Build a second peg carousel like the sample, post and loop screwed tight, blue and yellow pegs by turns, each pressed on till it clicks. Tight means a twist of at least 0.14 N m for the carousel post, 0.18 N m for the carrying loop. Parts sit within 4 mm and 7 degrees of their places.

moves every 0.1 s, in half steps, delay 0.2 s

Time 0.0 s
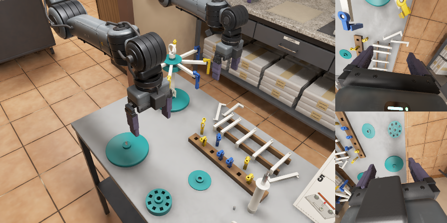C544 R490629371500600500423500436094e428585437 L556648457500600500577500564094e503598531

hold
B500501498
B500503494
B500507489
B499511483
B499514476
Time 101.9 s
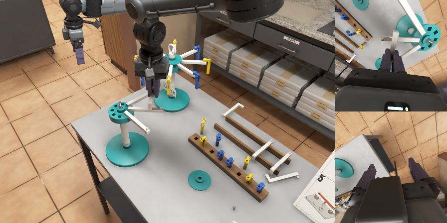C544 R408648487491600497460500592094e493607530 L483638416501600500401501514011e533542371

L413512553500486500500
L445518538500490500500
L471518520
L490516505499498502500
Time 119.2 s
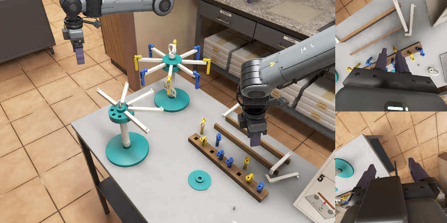C544 R408648487491600496460500592094e493607530 L577671387521598506508505400026e603546356

L595562464497482495500
L590558465497484495500
L574550468497488497500
L551538478498492499500
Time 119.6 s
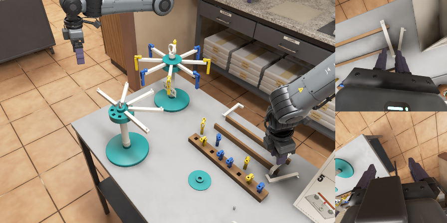C544 R408648487491600496460500592094e493606530 L597684379525597507522501402026e608549358

L531526488498494499500
L514518496
L504512499
hold
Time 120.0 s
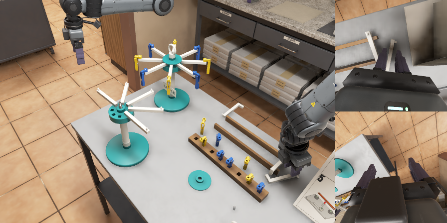C544 R408648487491600497460500592094e493606530 L605691376525597507526500404026e607552358

L500502500
L499502502
hold
hold
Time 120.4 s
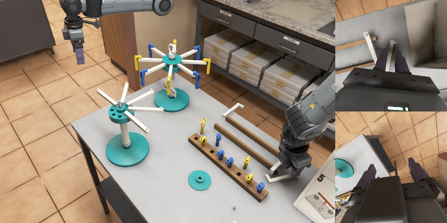C544 R408648487491600497460500592094e493606530 L606692376525597507526500404026e607552358

hold
L502510501
L504522501
L508530502
L508530502
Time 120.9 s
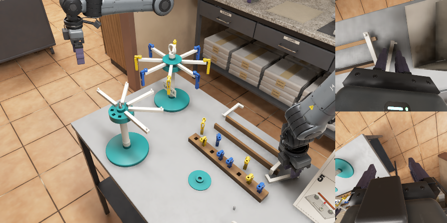C544 R408648487491600497460500592094e493606530 L606694376525597507526500404026e605554358

L508524502
L504516501
hold
hold
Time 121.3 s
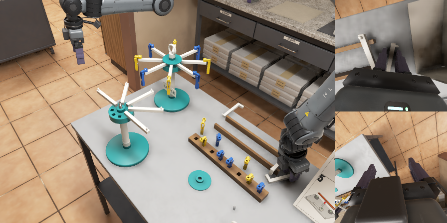C544 R408648487491600497460500592094e493606530 L607699377525597507526500404026e602559358

L500500500500502500474
hold
hold
hold
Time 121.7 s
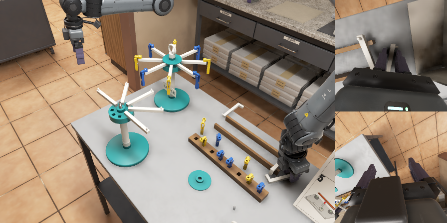C544 R408648487491600497460500592094e493606530 L608700377525597507526500403026e602559358

hold
hold
hold
hold
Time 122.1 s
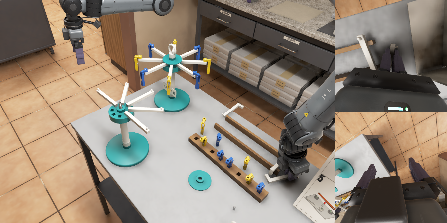C544 R408648487491600497460500592094e493606530 L608700377525597507526500403011e602559358

L500492500
L500482500
L498464501502500501500
L488448505503504503500
L460436515509514511500
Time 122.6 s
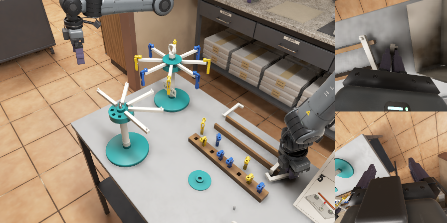C544 R408648487491600497460500592094e493606530 L607695377525597507525501403011e605555358

L430430523517526520500
L409428518522532525500
L402430506520536529500
L397434494519538533500
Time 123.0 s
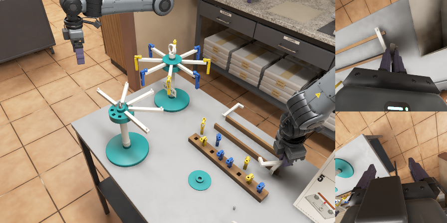C544 R408648487491600497460500592094e493606530 L594680381514598514508513401011e614544359

L393440487520540537500
L392444478517542541500
L391448473514542542500
L390452471512540543500
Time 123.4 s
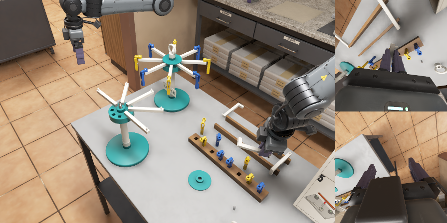C544 R408648487491600496460500592094e493606530 L571667378493596526473523407011e619538361

L390456471509540547500
L390458471506540550500
L390462471503538551500
L389464475499538552500
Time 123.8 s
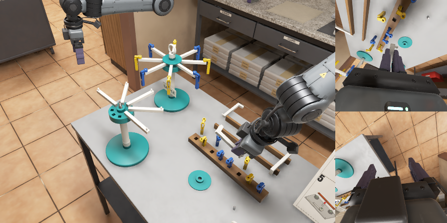C544 R408648487491600497460500592094e493606530 L547656371471588538439513422011e616539360

L388464477496536553500
L387466478494532555500
L389470481491530556500
L385472486489528557500
